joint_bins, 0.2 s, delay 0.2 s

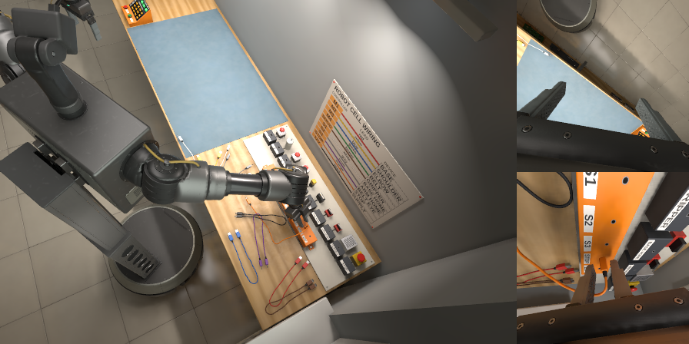R joints 68 47 -125 68 -59 -26 -141, 423 -627 86, -7 -58 -81, 99 -12 0, 24. L joints -15 128 20 129 -67 29 146, 368 435 512, 0 0 -100, 0 100 0, 110. Torso joints 925. Base. Camera -103 -584 1360, 42 18 -89, 59 -80 11

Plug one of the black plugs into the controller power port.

142 132 135 153 104 134 158 55 128 129 129 129 128 128 129 255 128 128 128 128
